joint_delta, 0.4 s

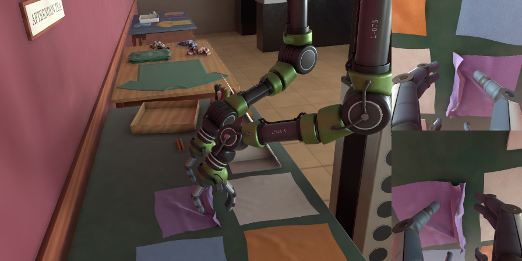R joints -24 -12 87 -23 -41 -143, 405 -106 58, -2 0 -100, -100 0 2, 64, tips 0 -41 145, 12 40 146, -12 40 146. L joints -32 -9 85 -29 -45 -133, 401 67 58, -2 0 -100, 100 0 -2, 64, tips 0 41 145, 12 -40 147, -12 -40 146. Torso joints 840. Base. Camera 513 968 743, -7 -90 -42, -99 11 -7

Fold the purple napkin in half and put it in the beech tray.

R525529525540458438501t500500500i500500500m500500500 L529527525541464432501t500500500i500500500
